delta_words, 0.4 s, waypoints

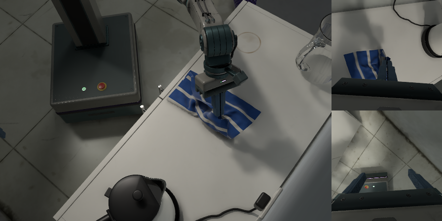R -701 1090 430, 0 100 0, -99 0 -11, 110. L 60 924 419, 2 87 -48, -88 -22 -43, 2. Camera 1839, -8 91 42, 100 9 0

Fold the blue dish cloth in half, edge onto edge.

R right 0 tipaway 0 L right 65 down 19 away 23 tipnear 10 ccw 11 tipleft 12 close 2
